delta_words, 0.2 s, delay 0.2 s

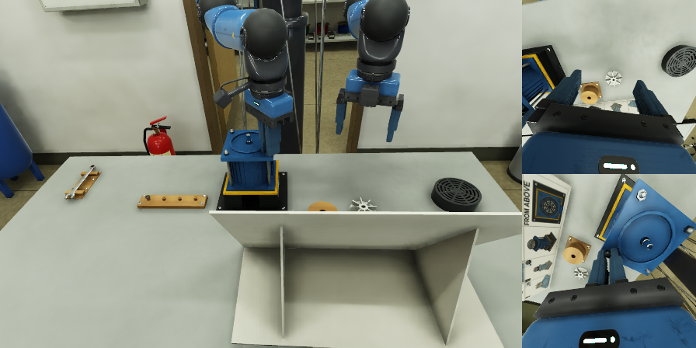R -3 360 535, 0 100 0, -57 0 83, 10. L 202 356 573, 0 100 0, 92 0 -38, 94. Camera 525, -4 63 78, 100 6 0

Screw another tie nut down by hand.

R right 2 up 1 near 3 cw 18 close 1 L right 0
